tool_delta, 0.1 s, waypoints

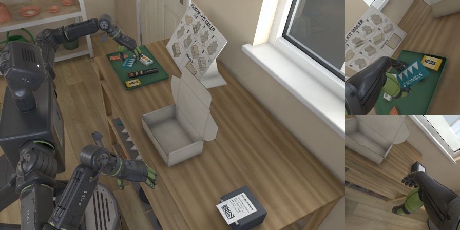R -101 890 571, 1 100 -1, 94 0 34, 78, tips 15 1 124, 21 93 126, 4 93 126, -12 94 122, -27 93 108. L -198 959 1352, 4 100 0, -99 4 13, 54, tips 15 -12 124, 24 -81 125, 6 -81 125, -10 -43 56, -22 -42 51. Base. Camera 1843, 2 71 70, 100 -2 0

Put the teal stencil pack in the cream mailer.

R499500501500500500500t500500500i500500500m501499500r500499500l500502500 L595453472502498536485t501491499i500505500m500503500r500500500l500500500 B500500500
